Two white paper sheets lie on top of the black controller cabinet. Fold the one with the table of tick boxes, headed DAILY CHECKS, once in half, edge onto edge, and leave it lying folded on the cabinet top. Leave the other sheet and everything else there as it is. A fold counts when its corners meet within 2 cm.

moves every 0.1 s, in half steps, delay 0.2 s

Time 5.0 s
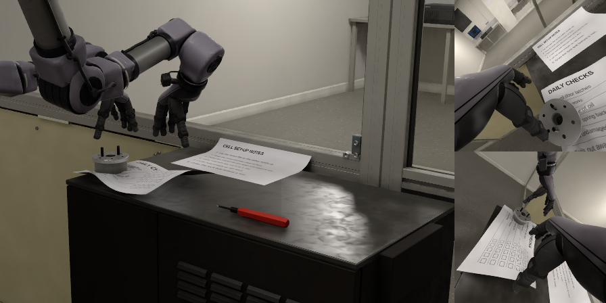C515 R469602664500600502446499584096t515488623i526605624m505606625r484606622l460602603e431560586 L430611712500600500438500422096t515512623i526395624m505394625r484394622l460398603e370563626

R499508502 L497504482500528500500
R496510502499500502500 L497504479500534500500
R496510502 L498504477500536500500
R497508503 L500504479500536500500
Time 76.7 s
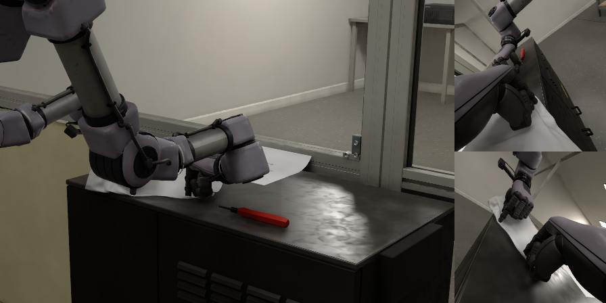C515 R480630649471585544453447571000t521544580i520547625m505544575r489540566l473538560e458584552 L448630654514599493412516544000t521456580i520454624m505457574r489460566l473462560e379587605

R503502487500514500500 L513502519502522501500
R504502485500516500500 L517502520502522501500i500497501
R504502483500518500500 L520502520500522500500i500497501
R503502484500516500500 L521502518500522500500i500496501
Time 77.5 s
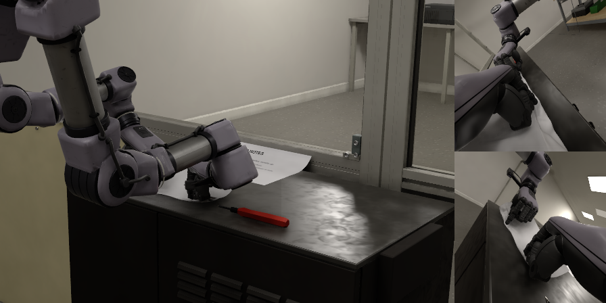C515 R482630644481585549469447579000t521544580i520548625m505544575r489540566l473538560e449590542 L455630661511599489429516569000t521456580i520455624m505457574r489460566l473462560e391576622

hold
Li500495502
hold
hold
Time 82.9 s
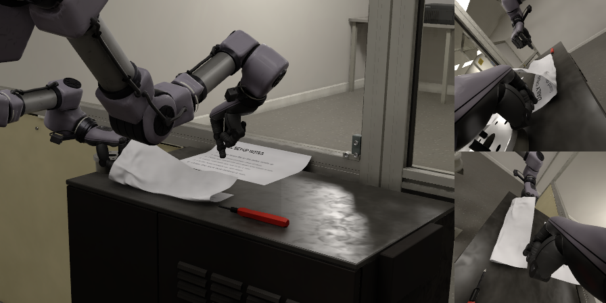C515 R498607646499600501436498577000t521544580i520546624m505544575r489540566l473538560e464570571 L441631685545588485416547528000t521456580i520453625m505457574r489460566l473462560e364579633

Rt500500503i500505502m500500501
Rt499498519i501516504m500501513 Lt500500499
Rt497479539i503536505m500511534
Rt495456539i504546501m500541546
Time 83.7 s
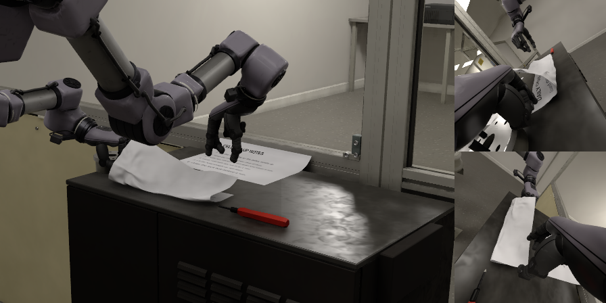C515 R498607647499600501436498577082t516497625i525599626m505589625r489540566l473538560e464571571 L441631685545588485416547528000t521456580i520453624m505457574r489460566l473462560e364579633

hold
Rt500498500 L503502500t501500500
L504502498 B500502500
L505502497i500499500 B499503500
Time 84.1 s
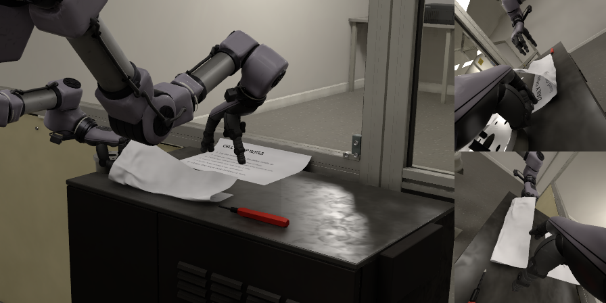C515 R498607647499600501436498577096t515489623i526606624m505606626r489540566l473538560e464571571 L441631685545588485416547528000t521456580i520453624m505457574r489460566l473462560e364579633

L508502496 B499505500
L511502493t499500500i500498501 B499506500
L514502493 B498508500
L516502493 B498509500
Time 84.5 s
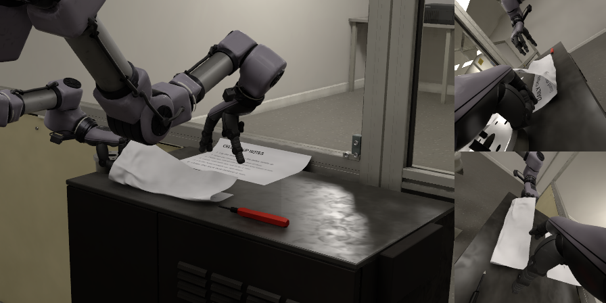C515 R497607647499600501436498577096t515488623i526606624m505606626r489540566l473538560e462571572 L441630685545588485416547528000t522456580i520454624m505457574r489460566l473462560e364579634

L519502490 B498510500
L522502490 B497511500
L523502488 B497512500
L524502487 B497513500
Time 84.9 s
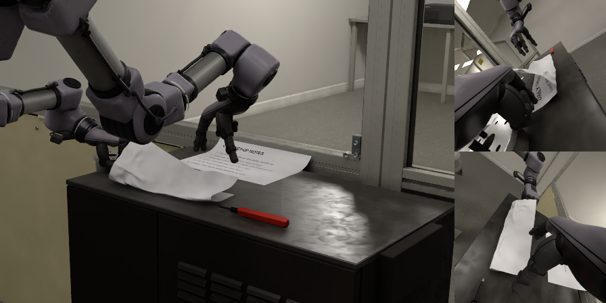C515 R493607649499600501436498577096t515488623i526606624m505606626r489540566l473538560e458571574 L441631685545588485416547528000t521456580i520453625m505457574r489460566l473462560e362579634

L527502486 B497514500
L528502485 B496515500
L530502486 B496516500
L528502485 B497516500
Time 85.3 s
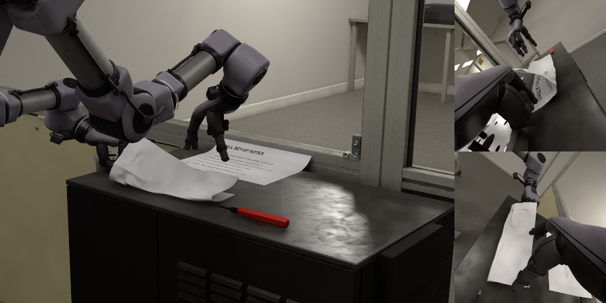C515 R488606652499600501436498577096t515488623i526606624m505606626r489540566l473538560e452571577 L441631685545588485416547528000t521456580i520453625m505457574r489460566l473462560e361580635

L531500484 B497516500
L531500484 B496516500
L530502486 B496516500
L530502486 B496516500
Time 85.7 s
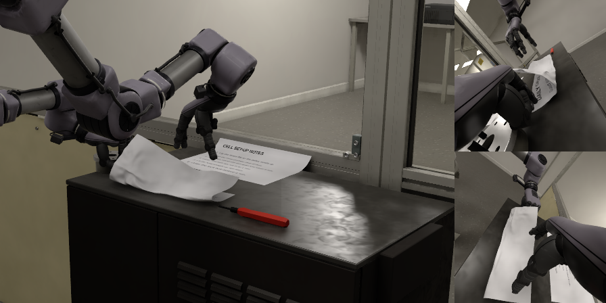C515 R481606655499600501436498577096t515488623i526606624m505606626r489540566l473538560e446571580 L441631685544588485416547528000t521456580i520453625m505457574r489460566l473462560e359579636

L530500486 B496516500
L528502485 B496516500
L527502486 B497515500
L526500488 B497514500
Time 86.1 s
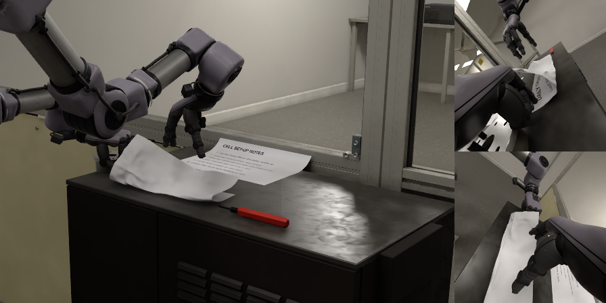C515 R475607658499600501436498577096t515488623i526606624m505606626r489540566l473538560e440571583 L441631685544588485416547528000t521456580i520452625m505457574r489460566l473462560e357578638

L524500487i500500499 B497513500
L522502490 B497512500
L521502491 B497511500
L518502491 B498510500
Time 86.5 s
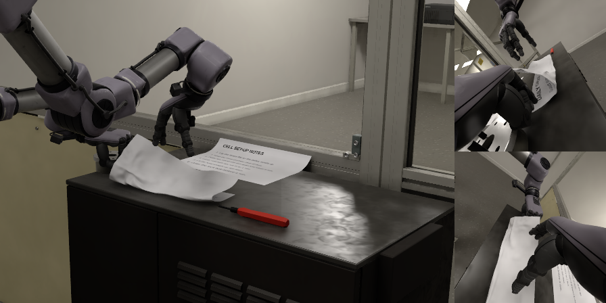C515 R469607660499600501436498577096t515488623i526606624m505606626r489540566l473538560e434571585 L441631685545588485416547528000t521456580i520453624m505457574r489460566l473462560e356577639

L516502490 B498509500
L514502493i500498501 B498508500
L509502495 B499506500
L507502495i500498500 B499505500
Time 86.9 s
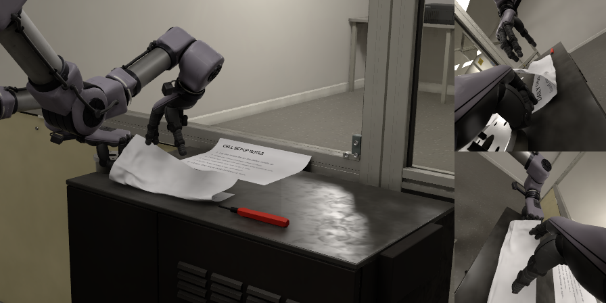C515 R466606662499600501436498577096t515488623i526606624m505606626r489540566l473538560e431571587 L441631685545588485416547528000t521456580i520454624m505457574r489460566l473462560e354576640

L505500497 B499503500
L504500498t501500500
Li500497501
Li500497501
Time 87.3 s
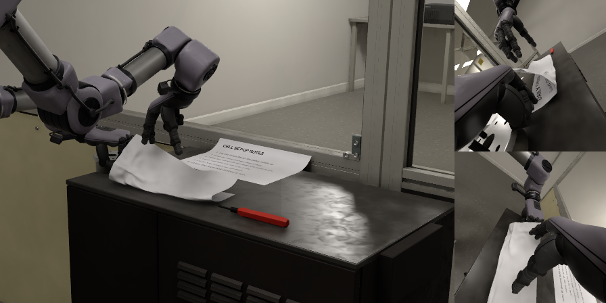C515 R464607663499600501436498577096t515488623i526606624m505606626r489540566l473538560e429571588 L441631685544588485416547528000t521456580i520454624m505457574r489460566l473462560e354576641

L498502499i500496501
Lt499500500i500496501
Li500496501
Li500495501
Li501494501
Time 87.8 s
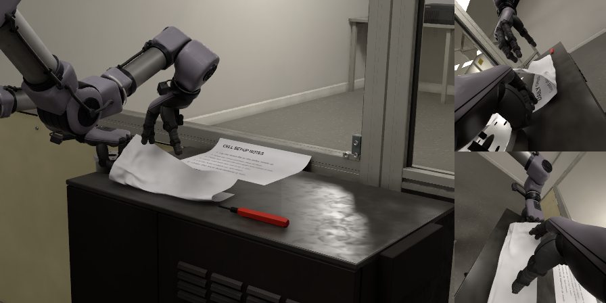C515 R464607663499600501436498577096t515488623i526606624m505606626r489540566l473538560e429571588 L441631685544588485416547528000t521456580i520453625m505457574r489460566l473462560e354576640

hold
Li501494502
L500500500i501494501
L498496499
L497488497i500497500
R500514500 L496486492i500500499
R500534500500498500500 L493492486i500501500
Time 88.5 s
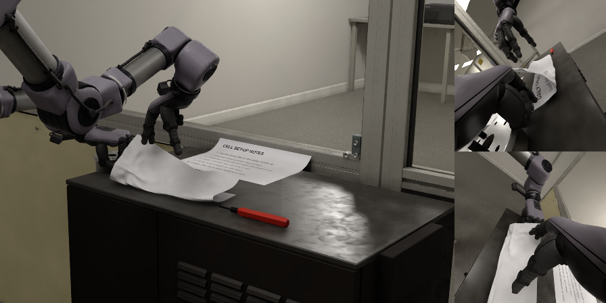C515 R464607663499600501436498577096t515488623i526606624m505606626r489540566l473538560e429571588 L441630685544588485416547528000t521456580i521451625m505457574r489460566l473462560e353577640

R498546499 L493504486i500501500
R497548500501498498500 L495514491
R499546502501496498500 L498514496
R498546499500494500500
